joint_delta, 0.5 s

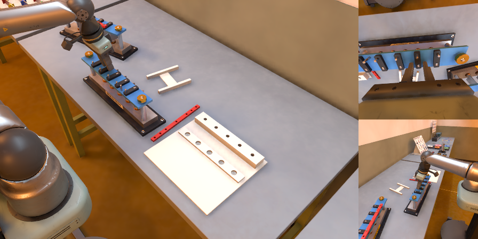R joints -97 74 -100 117 75 80 158, 426 263 135, 21 0 -98, 0 100 0, 25. Torso joints 530. Camera 24 -569 782, 46 52 -72, 75 -66 -1

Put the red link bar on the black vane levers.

R580443476497443528406505 T499
